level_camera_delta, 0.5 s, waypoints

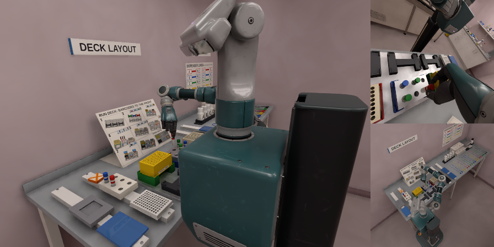R -73 340 892, -2 100 -2, 21 -2 -98, 5, tips 15 32 124, 16 59 125, 6 45 63, -10 43 56, -22 41 51. Base. Camera 489, -1 30 95, 100 4 0

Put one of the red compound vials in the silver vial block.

R502514507501500500495t501506498i500494498m500500501r500499501l500500500 B500500500
